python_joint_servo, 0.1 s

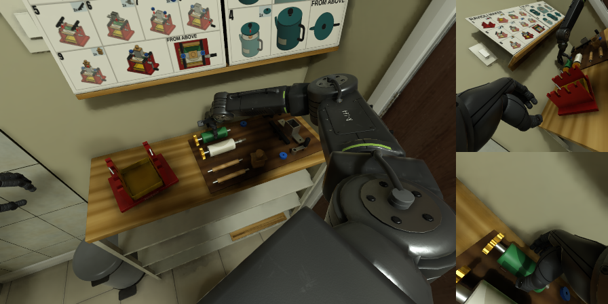R joints 77 56 -100 84 49 -45 64, 605 -352 62, 0 0 -100, 97 -24 0, 58, tips 13 4 104, 17 74 106, 4 75 105, -10 75 102, -23 76 91. L joints 75 62 -85 95 133 -30 -59, 568 183 199, 23 -39 -89, -45 77 -45, 20, tips 12 -23 104, 18 -56 105, 3 -55 105, -10 -56 102, -23 -58 92. Torso joints 741. Base. Head -38 50. Camera 115 -48 607, 51 -40 -76, -62 -79 0
right.servo_j([1.341, 0.981, -1.754, 1.471, 0.849, -0.794, 1.118])
right.gripper.move(0.058)
right.move_thumb(0.013, 0.004, 0.104)
right.move_index(0.017, 0.074, 0.106)
right.move_middle(0.004, 0.075, 0.105)
right.move_ring(-0.010, 0.075, 0.102)
right.move_little(-0.023, 0.076, 0.091)
left.servo_j([1.303, 1.080, -1.485, 1.658, 2.317, -0.531, -1.027])
left.gripper.move(0.020)
left.move_thumb(0.012, -0.023, 0.104)
left.move_index(0.018, -0.056, 0.105)
left.move_middle(0.003, -0.055, 0.105)
left.move_ring(-0.010, -0.056, 0.102)
left.move_little(-0.023, -0.058, 0.092)
torso.move(0.741)
base.move(0.000, 0.000, 0.000)
head.move(-0.664, 0.868)

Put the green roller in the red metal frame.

right.servo_j([1.287, 0.959, -1.752, 1.427, 0.807, -0.742, 1.151])
right.move_index(0.017, 0.074, 0.105)
left.move_ring(-0.010, -0.057, 0.102)
left.move_little(-0.023, -0.059, 0.092)
head.move(-0.662, 0.867)
